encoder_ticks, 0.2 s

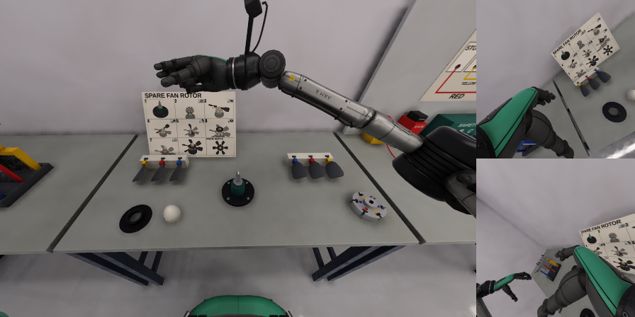R joints 83 28 -68 94 -64 29 -125, 476 154 435, -44 89 -10, 90 44 -6, 96, tips 15 -12 123, 23 106 124, 6 106 125, -10 40 66, -21 39 60. L joints 14 62 48 113 72 -115 1, 337 498 371, 0 0 -100, -100 0 0, 96, tips 15 12 123, 21 -106 124, 4 -106 125, -13 -107 122, -28 -104 102. Torso joints 295. Base. Head 0 39. Camera 118 0 535, 73 0 -69, 0 -100 0
2990,2366,1275,3121,1324,2373,631,96,15,-12,123,23,106,124,6,106,125,-10,40,66,-21,39,60,2207,2748,2599,3329,2866,738,2055,96,15,12,123,21,-106,124,4,-106,125,-13,-107,122,-28,-104,102,295,0,0,2048,2049,2492

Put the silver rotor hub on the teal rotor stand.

2886,2362,1388,3141,1514,2235,749,96,15,-12,123,23,106,124,5,106,125,-10,40,66,-21,39,61,2208,2749,2599,3329,2867,738,2056,96,15,12,123,21,-106,124,4,-106,125,-13,-107,122,-28,-104,102,295,0,0,2048,2049,2492
